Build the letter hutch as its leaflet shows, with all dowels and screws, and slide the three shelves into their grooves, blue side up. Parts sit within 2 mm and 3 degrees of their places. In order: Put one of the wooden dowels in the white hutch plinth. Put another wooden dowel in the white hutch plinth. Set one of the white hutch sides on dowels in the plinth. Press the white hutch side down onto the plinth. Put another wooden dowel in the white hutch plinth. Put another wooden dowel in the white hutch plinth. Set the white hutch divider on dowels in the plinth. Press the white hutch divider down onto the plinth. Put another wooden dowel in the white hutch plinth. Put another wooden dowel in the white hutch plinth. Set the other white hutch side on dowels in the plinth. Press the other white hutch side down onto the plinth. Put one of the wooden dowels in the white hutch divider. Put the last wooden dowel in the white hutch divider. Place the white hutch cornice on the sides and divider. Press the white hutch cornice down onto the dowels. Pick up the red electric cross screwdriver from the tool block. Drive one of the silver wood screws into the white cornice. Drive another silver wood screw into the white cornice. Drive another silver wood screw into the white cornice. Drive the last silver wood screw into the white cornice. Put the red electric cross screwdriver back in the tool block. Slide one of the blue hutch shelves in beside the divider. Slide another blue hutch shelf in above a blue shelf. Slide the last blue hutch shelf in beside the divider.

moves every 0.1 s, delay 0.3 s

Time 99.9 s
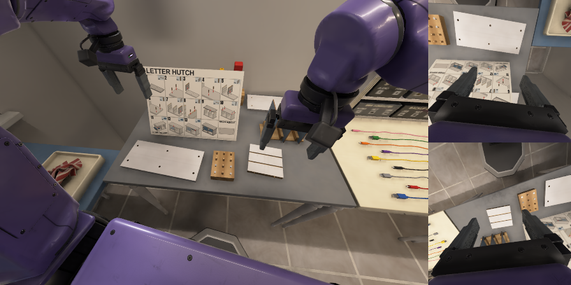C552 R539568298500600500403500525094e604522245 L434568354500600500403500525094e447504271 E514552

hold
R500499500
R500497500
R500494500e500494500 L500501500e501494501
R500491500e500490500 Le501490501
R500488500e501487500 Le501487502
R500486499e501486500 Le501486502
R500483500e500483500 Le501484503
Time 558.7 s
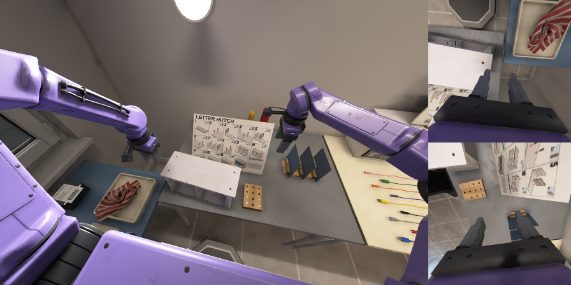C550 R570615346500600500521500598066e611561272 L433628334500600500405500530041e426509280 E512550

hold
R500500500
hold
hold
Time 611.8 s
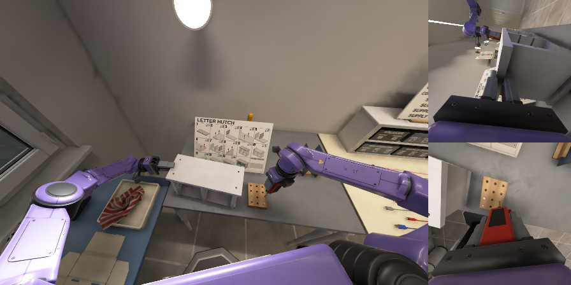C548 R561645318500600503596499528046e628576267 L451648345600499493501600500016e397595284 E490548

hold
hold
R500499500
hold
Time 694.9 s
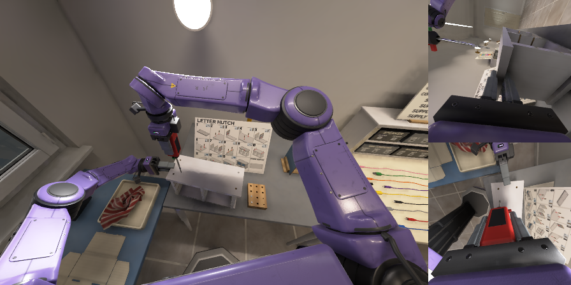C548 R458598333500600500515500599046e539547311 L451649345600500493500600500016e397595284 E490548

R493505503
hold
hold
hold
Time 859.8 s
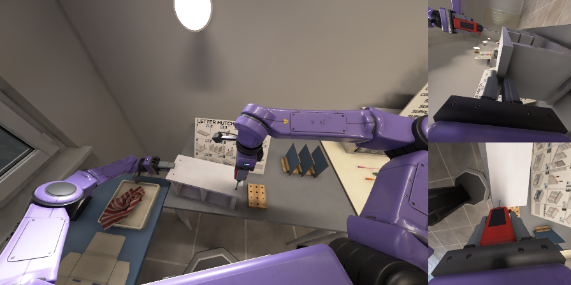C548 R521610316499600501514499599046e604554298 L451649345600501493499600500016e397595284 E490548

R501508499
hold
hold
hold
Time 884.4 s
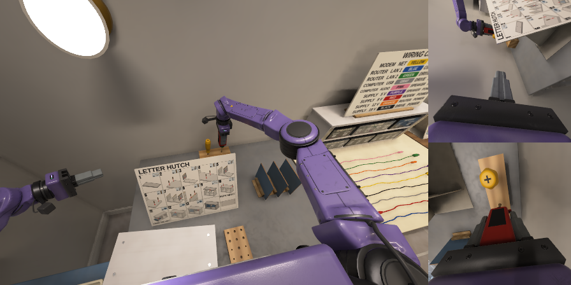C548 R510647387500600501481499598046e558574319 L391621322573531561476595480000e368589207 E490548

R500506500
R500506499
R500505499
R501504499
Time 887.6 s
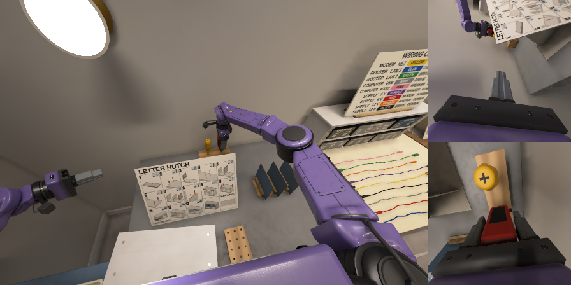C548 R510654387500600500480500598070e556578319 L391621322573531561476595480000e368589207 E490548

hold
hold
hold
R500500501
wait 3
R500495500
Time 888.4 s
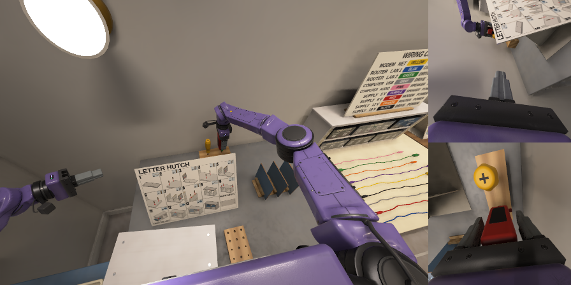C548 R510654387500600500481500598070e556578319 L391621322573531561476595480000e368589207 E490548

R500487500
R501474500
R501463500
R501455500
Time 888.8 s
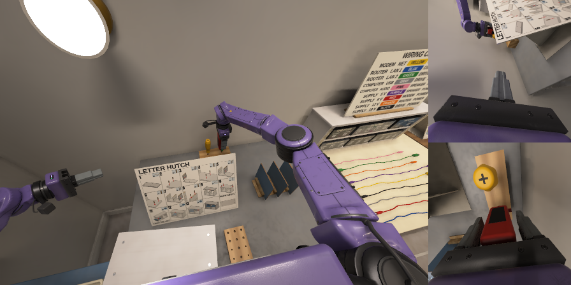C548 R510652387500600500480500598070e556577319 L391621322573531561476595480000e368589207 E490548

R502453500500499500503
R509459500501496499500
R519468501503493497491
R530479502504489495500
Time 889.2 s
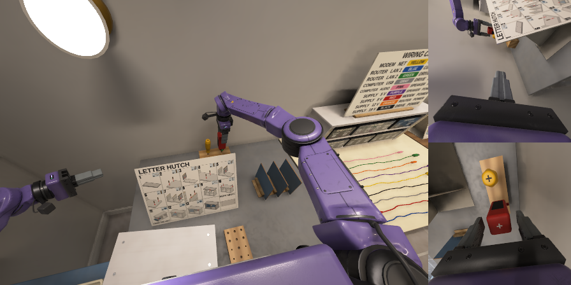C548 R510637387500600501480499598072e559569319 L391621322573531561476595480000e368589207 E490548

R538486503506485494487
R542490504507483494500
R542492504507483494497
R538493502507483493500
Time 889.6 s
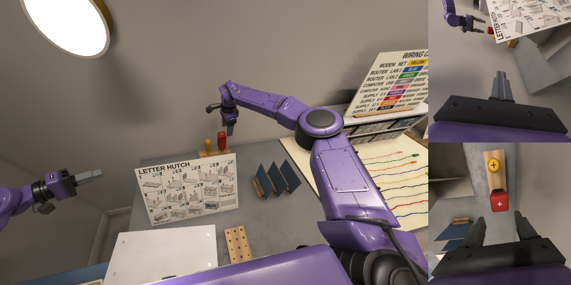C548 R518628388504600505470496595058e565563318 L392621322573531561476595480000e368589207 E490548

R533495500507483493497
R528497498507483494500
R526499497507483494497
R525499497508483494500
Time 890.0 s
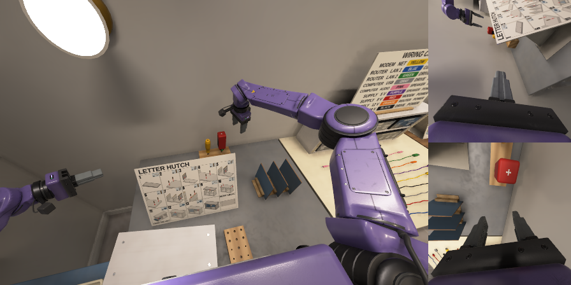C548 R533625389510598516449491586052e577559315 L391621322573531561476595480000e367589207 E490548

R525501496508484493500
R524501496507484493500
R524501497507483493495
R523500497507483494500
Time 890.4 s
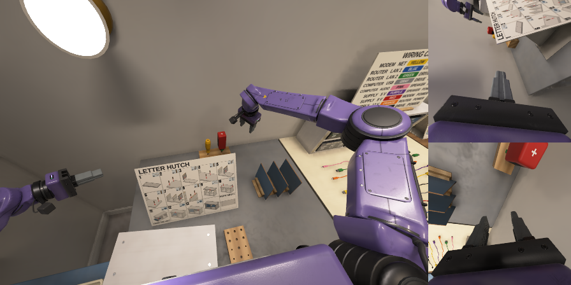C548 R543624387513595530429487569049e591556309 L391621322573531561476595480000e367589207 E490548

R524501497507483494497
R524501496507483494500
R524500496508483494500
R523500496508483494500
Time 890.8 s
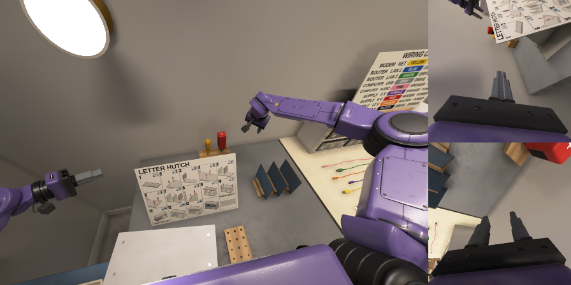C548 R551625386513591540416488553041e598556304 L391621322573531561476595480000e368589207 E490548

R523501496508484494495
R522501496507484494500
R522501496507483494500
R521501496507483494500
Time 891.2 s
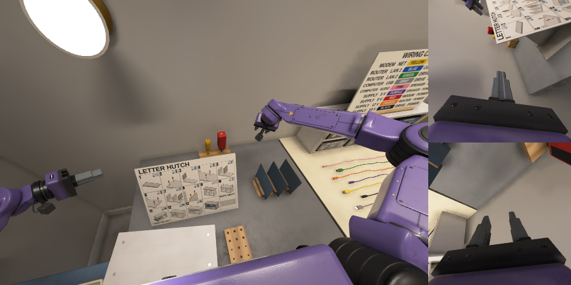C548 R561625385509584553405492530036e610558294 L391621322573531561476595480000e367589207 E490548

R520501496507485494497
R516500497506489496500
R511500498504492497500
hold
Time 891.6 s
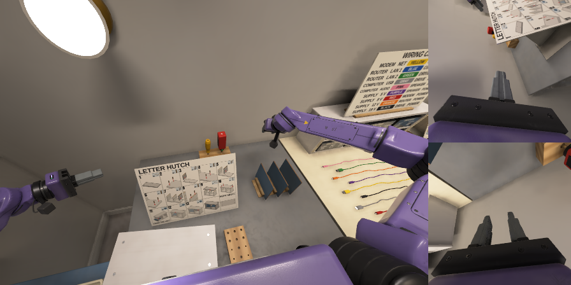C548 R569625383503579561400498508033e618563285 L391621322573531561476595480000e367589207 E490548

hold
hold
B499500501
B491500511
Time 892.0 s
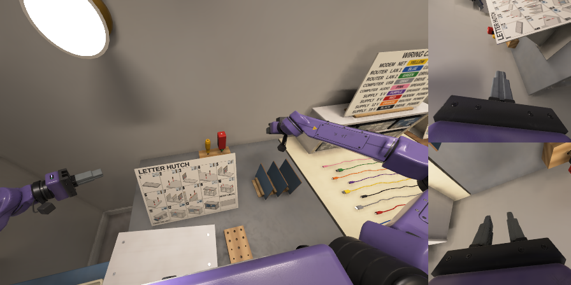C548 R572625382501576564400500501033e621565282 L391621322573531561476595480000e367589207 E490548

B476499527
R499496497 L499497496 B460499544
R498493493 B451498551
B450498554
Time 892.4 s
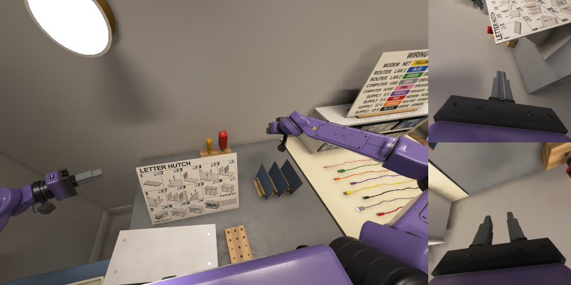C548 R572626382501577564400500501033e621565279 L391622321573531561476595480000e367589208 E490548

B457498548
B470499533
B485500514
R503507506 L502504508 B491500502
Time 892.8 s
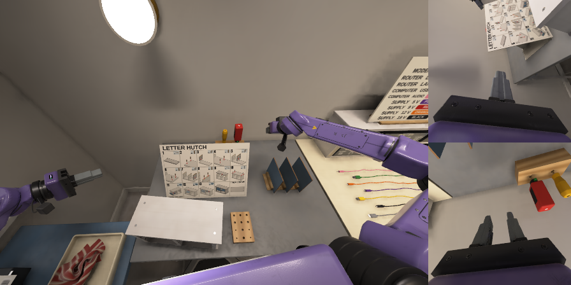C548 R572624383501576565400500501033e621565285 L391620323573530562476595481000e368590210 E490548

B483500500
B469500501
B456500500
B447500500
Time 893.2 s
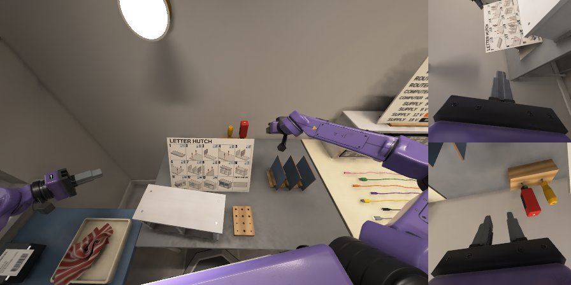C549 R572626381501577564400500501033e621565279 L392622321573531561476595480000e368589205 E490548

B440500500
B437500499
B436500499
B438500500
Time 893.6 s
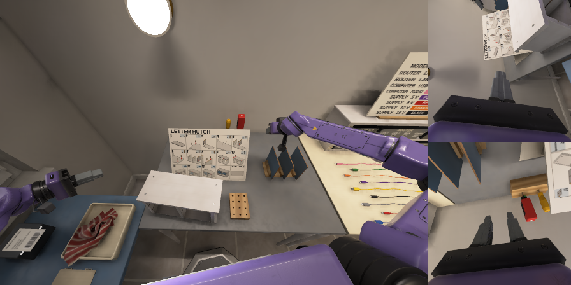C548 R572625383501576564400500501033e621565283 L391621322573531561476595481000e367589208 E490548

B444500500
B452500500
B463500500
B476500500
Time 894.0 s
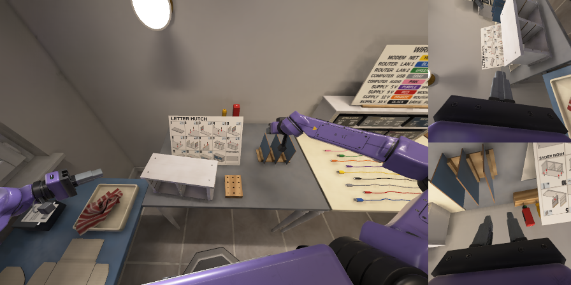C548 R572625383501576565400500501033e621565282 L391621322573531561476595481000e367589208 E490548

R499503505 B489500500
B489500500
B478500499
B462500497
